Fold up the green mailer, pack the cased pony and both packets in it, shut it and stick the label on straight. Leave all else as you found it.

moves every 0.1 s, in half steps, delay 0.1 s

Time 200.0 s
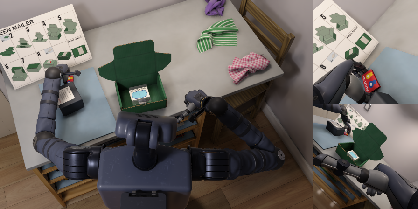C559 R538834443492599511444487582016t622501531i520537610m507528598r495528597l474540596e617830384 L389873505500600502510502401060t515494624i521418626m504420626r487422621l473420609e389837401

Rl499499499 Lt500499500i500505500m500500499r500505500l500504500
Rl499498499 Li500505500r500505500l500504500
Rl499498499 Lt500491500i500503499m500503499r500501500l500501500
Rl499498500 Lt501481499i500507499m500506499
Rl499499500 Lt502472497i500511498m500507499
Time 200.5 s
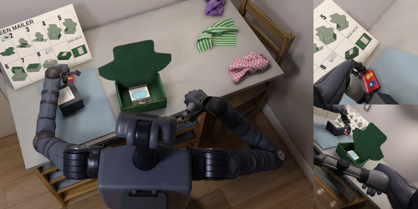C559 R538834443492599511444487582016t622501531i520537610m507528598r495528597l474540596e617830384 L389873505500600502510502401057t515493624i521422625m504422625r487427621l473425609e389837401

Rl499499499
Rl499499499 Li500513499m500509499r500501500l500501500
Rl499498499 Li499513498r500502500
Rl499498500 L500494503
Rl499498500 L499476502
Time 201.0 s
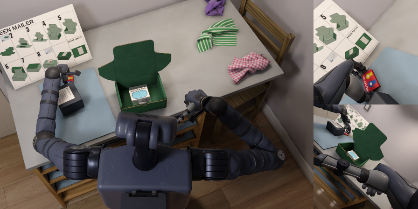C559 R538834443492599511444487582016t622501531i520537610m507528598r495528597l474540596e617830384 L389873505500600502510502401054t515491624i521422626m504422625r487428621l473425609e389837401

Rl499499499 L499456502
Rl500499499 L500444500
Rl499498499 L500434500
L501420498
Rl499499500 L508414491500504500500
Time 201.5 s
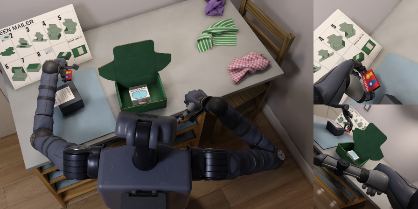C559 R538834443492599511444487582016t622501531i520537610m507528598r495528597l474540596e617830385 L389859505500600502510502401054t515490624i520422625m504422626r487429621l473426609e387834403

Rl499499500 L521422471500512500500
Rl499498499 L533444447500524500500t500475497i500513498m501509498
Rl499498499 L542474426498532499500
Rl499498499 L550492414498536499500
L556502409498538499500
